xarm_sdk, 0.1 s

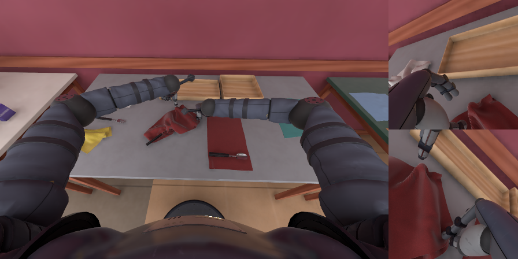R 608 -30 18, 3 2 -100, 99 15 3, 0, tips 11 46 123, 24 46 124, 6 65 124, -10 43 56, -22 42 51. L 675 115 84, 7 -8 -99, -86 -51 -2, 42, tips 15 -18 125, 24 -75 125, 6 -75 125, -10 -40 66, -22 -39 60. Base. Head 0 54. Camera 123 0 585, 58 0 -81, 0 -100 0
right.set_servo_cartesian([607.9, -29.7, 18.1, 178.1, -0.7, 98.8])
right.set_gripper_position(0)
right.move_thumb(10.6, 46.1, 123.1)
right.move_index(24.5, 46.0, 124.3)
right.move_middle(6.2, 64.6, 124.1)
right.move_ring(-9.7, 43.3, 55.7)
right.move_little(-21.9, 41.7, 50.9)
left.set_servo_cartesian([674.9, 115.4, 83.7, -179.0, -6.1, -59.5])
left.set_gripper_position(370)
left.move_thumb(14.6, -18.0, 124.6)
left.move_index(23.8, -74.8, 125.4)
left.move_middle(6.4, -74.9, 125.4)
left.move_ring(-10.2, -40.3, 66.1)
left.move_little(-21.7, -39.2, 59.6)
base.move(0.0, 0.0, 0.0)
head.move(0.0, 54.4)

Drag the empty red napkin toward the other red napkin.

right.set_servo_cartesian([607.8, -29.4, 18.3, 178.1, -0.7, 98.8])
right.move_thumb(16.5, 53.5, 120.7)
right.move_index(22.2, 42.6, 123.2)
right.move_middle(6.6, 63.8, 123.4)
right.move_ring(-10.2, 43.0, 55.6)
right.move_little(-21.5, 41.7, 50.9)
left.set_servo_cartesian([640.3, 134.8, 84.5, -179.3, -4.6, -57.8])
left.set_gripper_position(366)
left.move_thumb(14.6, -18.1, 124.6)
left.move_ring(-10.3, -40.3, 66.2)
left.move_little(-21.4, -39.2, 59.7)
base.move(0.1, 0.0, 0.0)
